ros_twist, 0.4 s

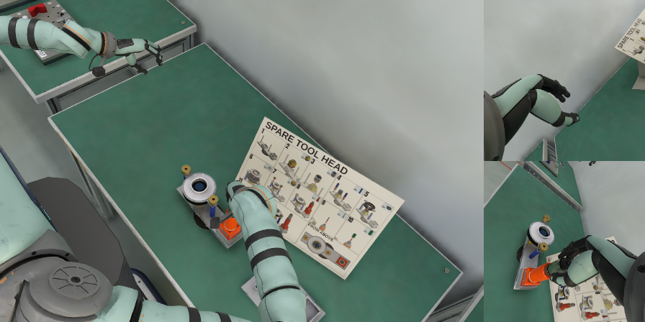R 421 -140 215, -1 -2 -100, 52 86 -2, 29, tips 13 18 105, 20 60 105, 5 60 105. L 478 287 321, 40 -20 -90, -88 19 -43, 34, tips 13 -16 105, 20 -62 106, 5 -62 105. Base. Camera 88 -429 1080, 42 36 -83, 75 -65 10

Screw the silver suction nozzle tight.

right_twist: {linear: {x: 0.002, y: 0.002, z: 0.002}, angular: {x: 0.03, y: -0.02, z: 1.96}}
right_gripper: {position: 0.030}
right_thumb: {thumb_x: 0.000, thumb_y: 0.000, thumb_z: 0.000}
right_index: {index_x: 0.000, index_y: 0.000, index_z: 0.000}
right_middle: {middle_x: 0.000, middle_y: 0.000, middle_z: 0.000}
left_twist: {linear: {x: 0.000, y: 0.000, z: 0.000}, angular: {x: 0.00, y: 0.00, z: 0.00}}
left_gripper: {position: 0.034}
left_thumb: {thumb_x: 0.000, thumb_y: 0.000, thumb_z: 0.000}
left_index: {index_x: 0.000, index_y: 0.000, index_z: 0.000}
left_middle: {middle_x: 0.000, middle_y: 0.000, middle_z: 0.000}
cmd_vel: {linear: {x: 0.000, y: 0.000}, angular: {z: 0.000}}
